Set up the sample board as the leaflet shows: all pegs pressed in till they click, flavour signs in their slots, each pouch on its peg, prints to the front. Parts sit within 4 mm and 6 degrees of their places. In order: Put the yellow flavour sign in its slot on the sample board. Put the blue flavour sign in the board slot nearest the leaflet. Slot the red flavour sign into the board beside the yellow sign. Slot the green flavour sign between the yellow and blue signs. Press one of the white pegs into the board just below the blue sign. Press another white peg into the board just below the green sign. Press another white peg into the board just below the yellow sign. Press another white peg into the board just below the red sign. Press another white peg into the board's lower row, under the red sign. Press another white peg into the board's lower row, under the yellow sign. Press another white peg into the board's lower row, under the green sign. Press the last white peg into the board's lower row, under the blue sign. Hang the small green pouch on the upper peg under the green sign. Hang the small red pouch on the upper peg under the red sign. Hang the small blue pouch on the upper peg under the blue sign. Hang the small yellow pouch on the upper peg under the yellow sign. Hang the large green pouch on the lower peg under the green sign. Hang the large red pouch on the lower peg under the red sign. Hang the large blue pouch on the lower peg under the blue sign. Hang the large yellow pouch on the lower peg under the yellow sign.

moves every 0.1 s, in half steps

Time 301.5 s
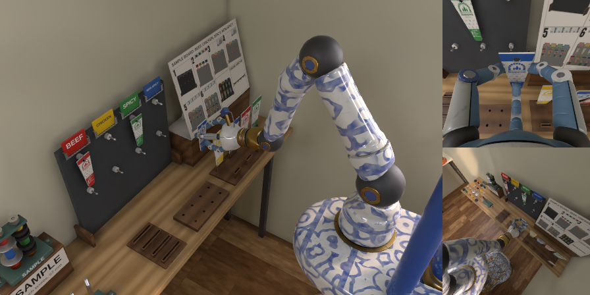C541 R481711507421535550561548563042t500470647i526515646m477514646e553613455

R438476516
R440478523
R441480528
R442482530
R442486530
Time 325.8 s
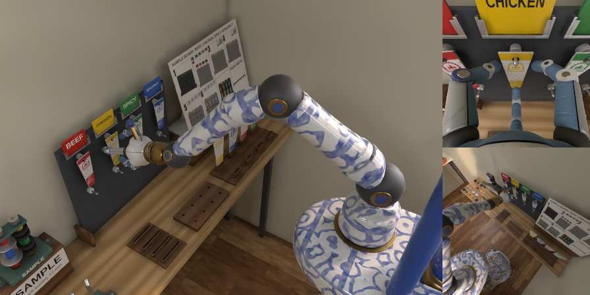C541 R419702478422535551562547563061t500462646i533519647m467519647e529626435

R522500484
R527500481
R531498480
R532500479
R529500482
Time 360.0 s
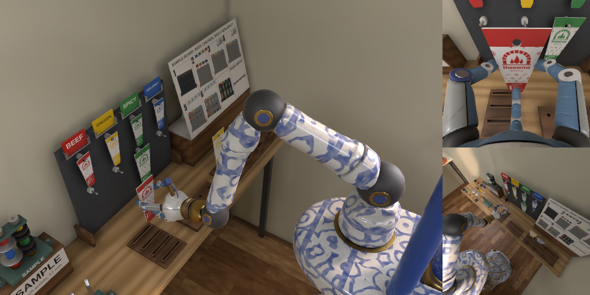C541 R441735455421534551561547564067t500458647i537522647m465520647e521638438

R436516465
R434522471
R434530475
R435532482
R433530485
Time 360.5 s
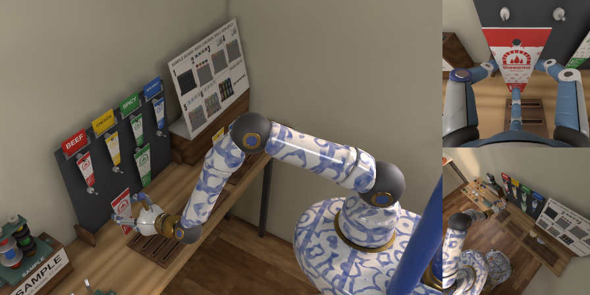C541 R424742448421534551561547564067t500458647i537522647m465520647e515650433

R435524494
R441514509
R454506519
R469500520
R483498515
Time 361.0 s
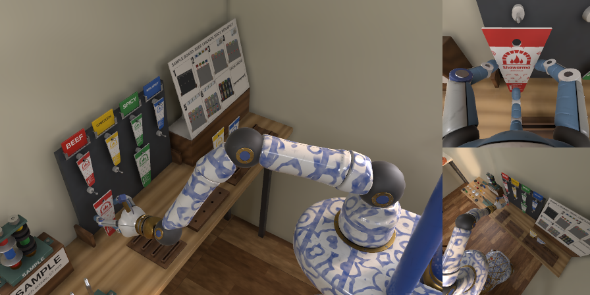C541 R411745450421534551561547564067t500458647i537522647m465520647e511661432

R493500508
hold
hold
hold
R500496500
R497492501
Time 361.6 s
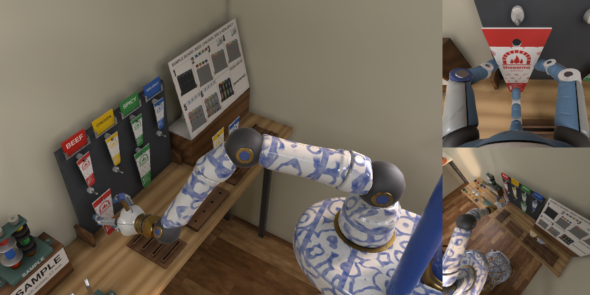C541 R411745451421534550561547564067t500458647i537522647m465520647e511661432

R497490503
R497490503
R497490503
R497490503500502500500
R497490503
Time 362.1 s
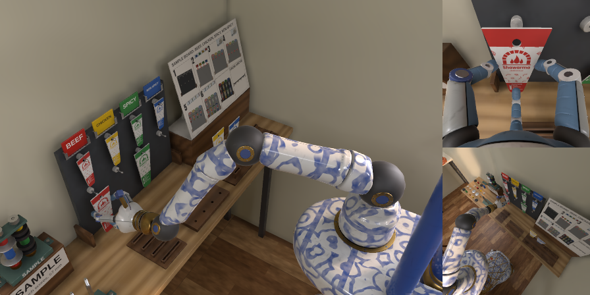C541 R410742452421534551561547564067t500458647i537522647m465520647e512660432

R495492503
R494494506
R492498506
R492498506
R492498506
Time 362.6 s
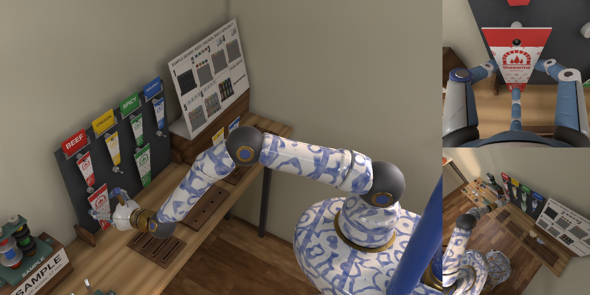C541 R408741453421534551561547563067t500458647i537522647m465520647e512660433

R491500508
R492500506
R492500506
R492500506
R492502506
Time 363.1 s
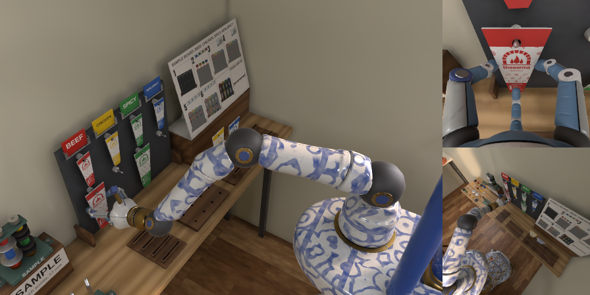C541 R405741455421534551561547563067t500458647i537522647m465520647e511662433

R492502504
R495502503
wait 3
Rt500501500i499499500
Rt500499500i499500500
Ri501501500m499501500
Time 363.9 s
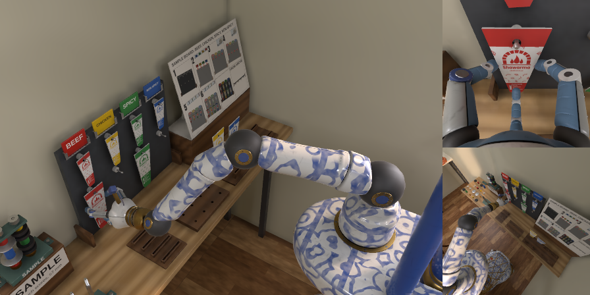C541 R404742455421534551561547563067t500458647i537522647m465520647e511663433

Rt500498500i502501500m498501500
Rt500498500i503501500m497502500
Rt500497500i503501500m497502500
Rt500494500i505502500m493504500
hold
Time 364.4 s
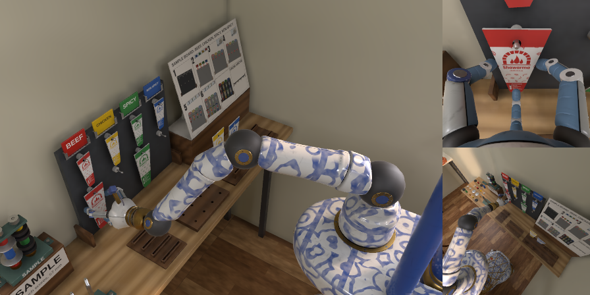C541 R404742455421534551561547564075t500454647i540524647m462522647e511663433

hold
hold
hold
hold
R504500499
R508500494
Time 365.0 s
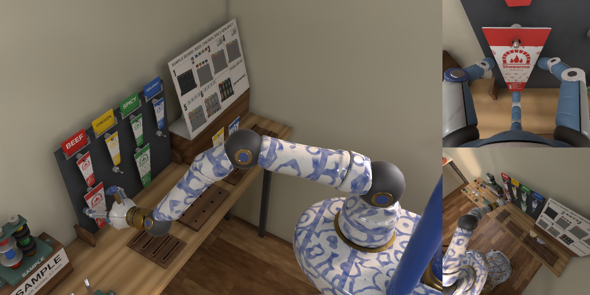C541 R405742455421534551561547563083t500450647i543525647m457525647e511663433

R516500490
R521498486
R526498483
R531500480
R532500479
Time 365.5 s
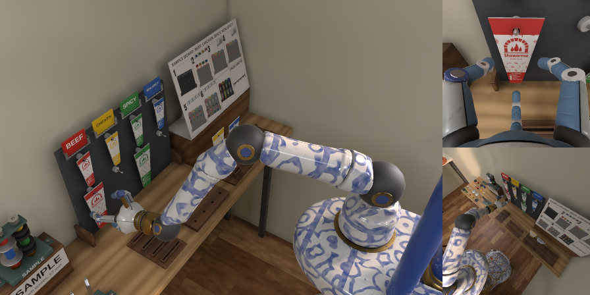C541 R412742451421534551561547564083t500450647i543525647m457525647e512659433

R529498482
R521500488
R508500494
hold
hold
hold
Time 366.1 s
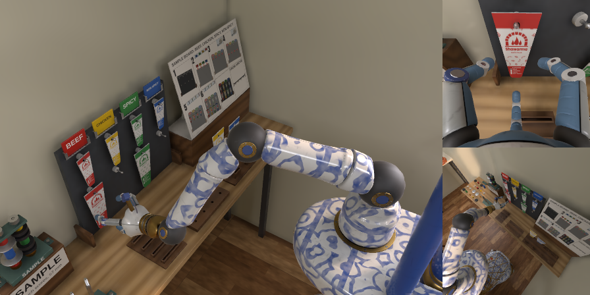C541 R415742448421534551561547564083t500450647i543525647m457525647e512656432

R514496502
R528494505
R544492507502500501500
R558490510501500503500
R572488512501500503500e515460507
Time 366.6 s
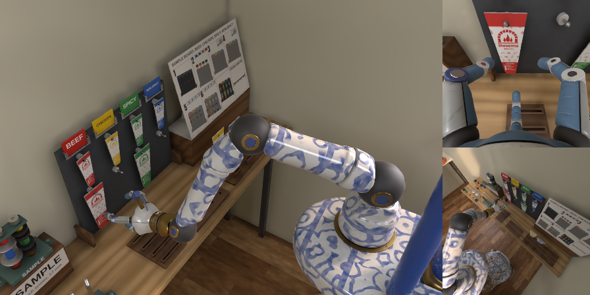C541 R424740450421533551561547564083t500450647i543525647m457525647e515651434

R581486515501500503500
R584488518503500503500
R585490523
R583492530501502503500
R580492538
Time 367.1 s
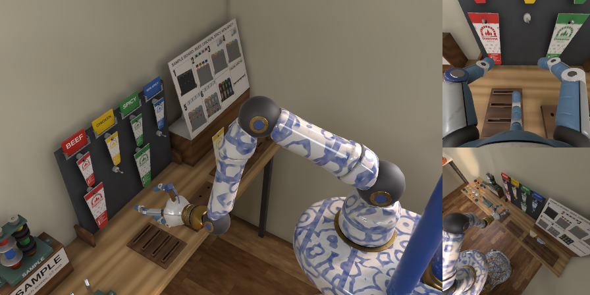C541 R445737455420531551559548565083t500450647i543525647m457525647e519641438

R575496547
R572498552
R570500558
R568500557
R568500557
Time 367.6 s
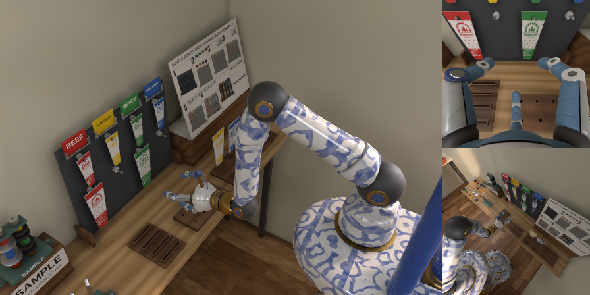C541 R464737469420531551559548565083t500450647i543525647m457525647e525637447

R566500556
R567500559e521498534
R567500559
R568500557
R567500559
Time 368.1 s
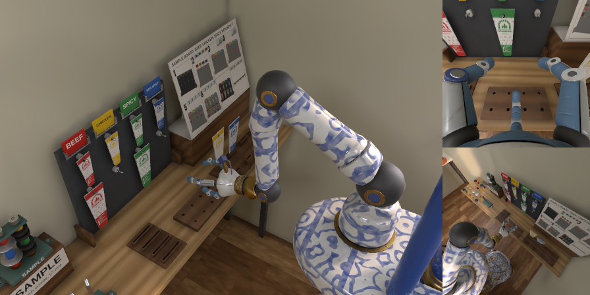C541 R482737484420531551560548565083t500450647i543525647m457525647e531636457

R567500559
R567500559e525506541
R565502560
R560504563
R556506568
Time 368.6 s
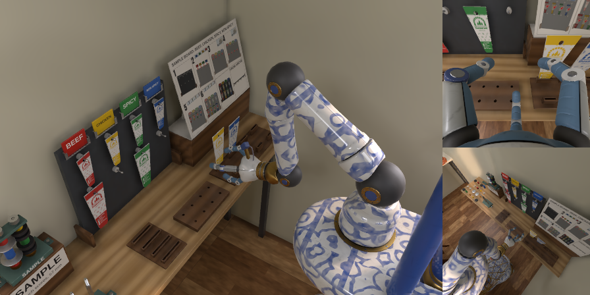C541 R499737500420531551560548565083t500450647i543525647m457525647e538637469

R553506571e532512539
R548508574
R545510577
R542510578e529516534
R543508576
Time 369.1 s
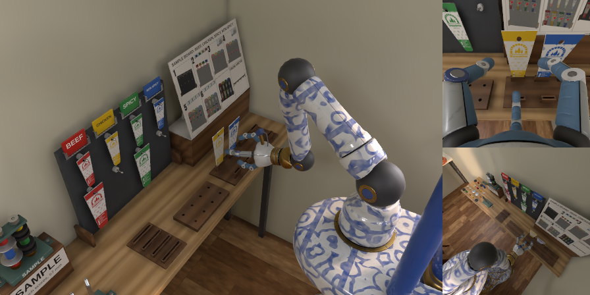C541 R512739520420530551559548565083t500450647i543525647m457525647e546641479

R544508575
R544510575e528522532
R533516567
R519522552
R505526531
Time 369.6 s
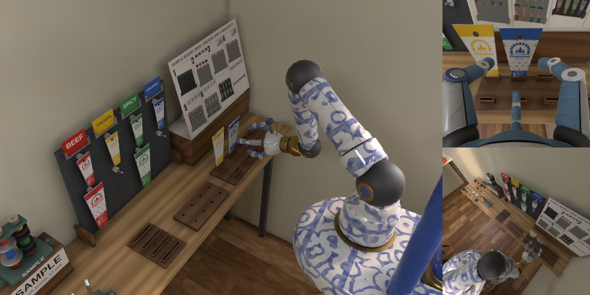C541 R520743537420530551559548565083t500450647i543525647m457525647e553647487

R496524513
R494516505
hold
hold
hold
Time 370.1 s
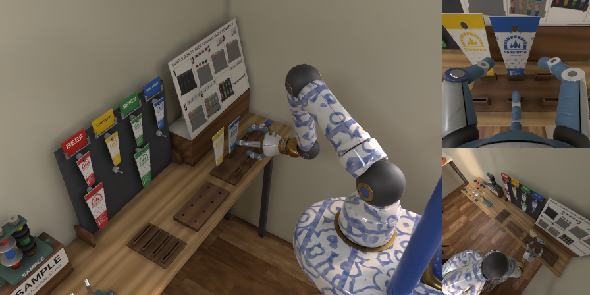C541 R520747540420530551560548565083t500450647i543525647m457525647e553650489

R496500501
R493500502
R491500503
R490500505
R489500507
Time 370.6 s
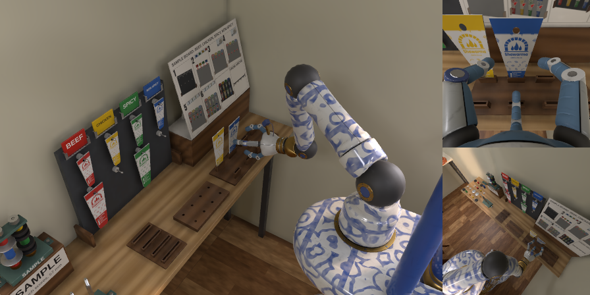C541 R518747541420530551560548565083t500450647i543525647m457525647e552650489

R492500506
R492500506
R490500505502500501500
R490500505e491504495
R490498505
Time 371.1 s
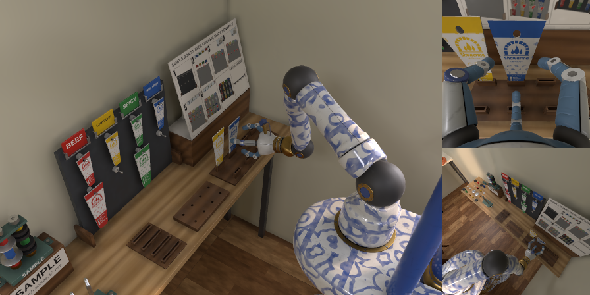C541 R515747543420530552559548565083t500450647i543525647m457525647e551651488

R490498505
R490500505
R489502507
R489500507
R491500508
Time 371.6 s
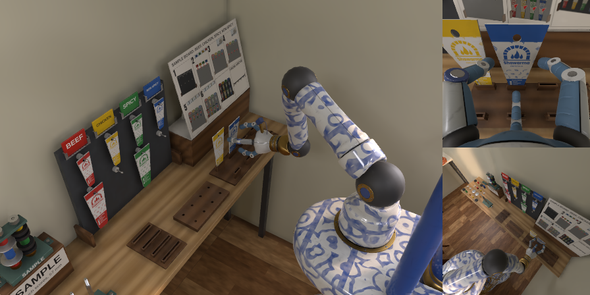C541 R512747544420530552559547565083t500450647i543525647m457525647e550652488

R492500506
R490500505
R490500505
R492500506
hold
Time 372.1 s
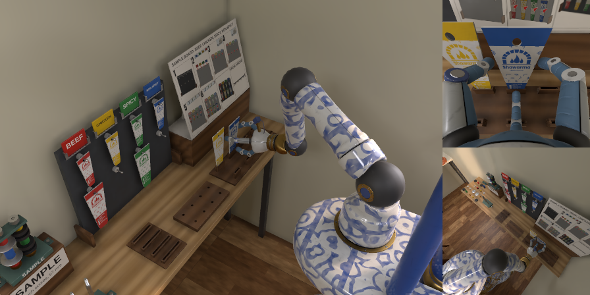C541 R510747546420530552559547565083t500450647i543525647m457525647e550652488

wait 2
R502498501t500505500i496498500m504497500
hold
R503498499t500505500i496498500m504497500
Rt500505500i496497500m504498500
R500498500t500502500i498498500
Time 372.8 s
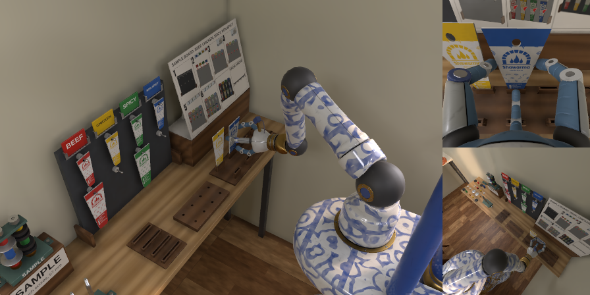C541 R511747546420530552559547565073t500456647i539523647m461522647e550652488

Rt500504499i495497499m505498499
Rt500501500i499499500m501500500
Rt500504499i495497499m503498499
Ri496497499
Rt500504499m503498500
hold
R500498500i497496499
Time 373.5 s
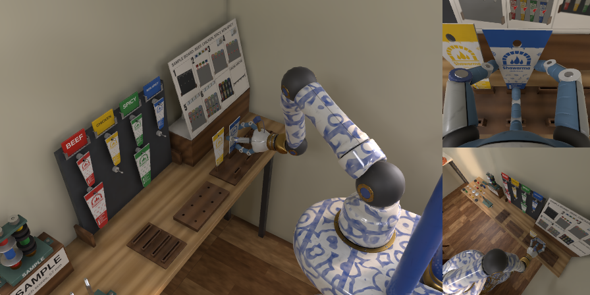C541 R510747546420530552559547565065t500458646i536522646m467519646e550652488

R500496500
R500492500i498497500m499500500
R500490500t500502500i499497500m499501500
R500488500m498501500
R500486500i499497500
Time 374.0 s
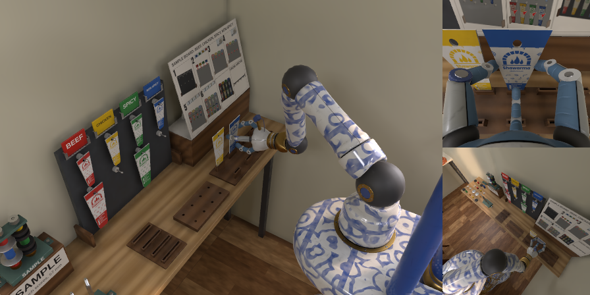C541 R510745546420530552559547565066t500458647i537522647m466519646e550650487

R500486500
R500488500i497497500m501500500
Rt500503499i496496499
Rm502499500
Rm501499500
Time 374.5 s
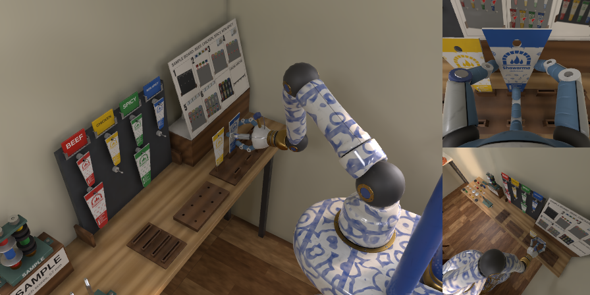C541 R510743546420530552559547565066t500458646i536522647m467520646e551648486

Rt500503500i498497500
R503498499m499500500
R503496499t500502500
R500490500i498497499m499501500
R500484500m498501500e496488492
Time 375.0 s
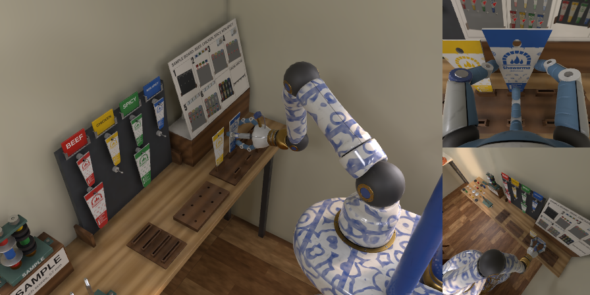C541 R511741546420530552559547565066t500458647i537522647m466519646e551647486

R501478498i499498499
R501476498i498497500m499500500
R504476499t500503500i497496500m502499500
R516476490498500499500t500504500i496496500
R528478477499500497500
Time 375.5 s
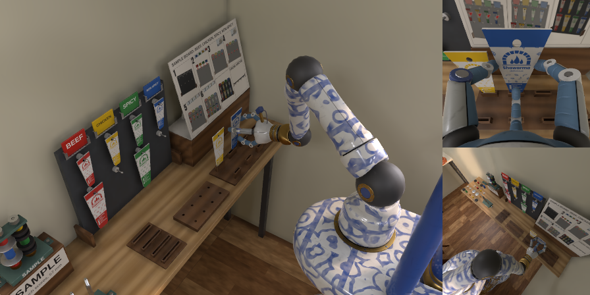C541 R513735544420531552560548565065t500459647i537522647m467519646e552641484

R538482466499500496500t500503499
R539486456498500493500i498497499m499500500e505470483
R519492447t500502499m499501500
R491496441m498501500
R471500440t500501500i499498500
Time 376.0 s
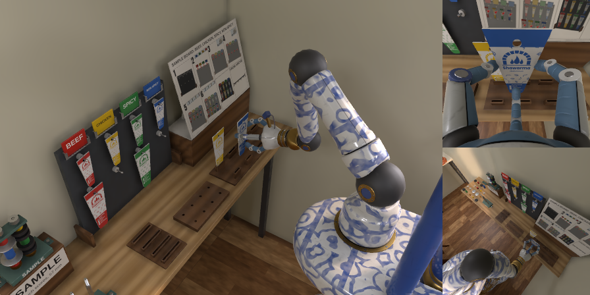C541 R517733531421534552562546564066t500458646i537522646m466520646e552635479

R462502442t500503500i498497500m500501500
R459502443i496496500m502499500e469494471
R459502445
R459502443i496496499
R459502443i497496499m500499500
